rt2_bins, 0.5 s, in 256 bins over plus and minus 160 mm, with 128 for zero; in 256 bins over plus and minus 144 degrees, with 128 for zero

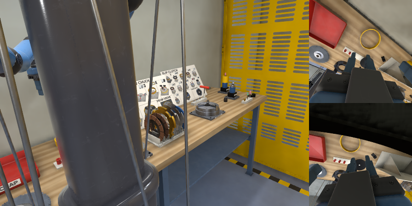R 709 -229 314, 0 0 -100, 39 -92 0, 30. L 648 -84 314, 0 0 -100, 39 -92 0, 30. Base. Camera -400 124 533, 71 -62 -33, -67 -74 -7

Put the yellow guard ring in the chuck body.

0 128 128 90 128 128 128 174 128 128 90 128 128 128 173 128 128 128
